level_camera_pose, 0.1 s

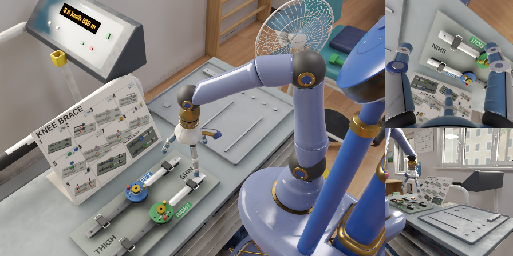R -3 962 807, -1 100 0, -67 -1 -74, 142, tips 0 -83 147, 71 41 147, -71 41 147. Base. Camera 1138, 1 72 69, 100 -1 0
R499740452499600500433499426142t500500500i500500500m500500500 B500500500

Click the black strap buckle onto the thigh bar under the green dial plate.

R506738459500600500433500426142t500501500i499500500m501500500
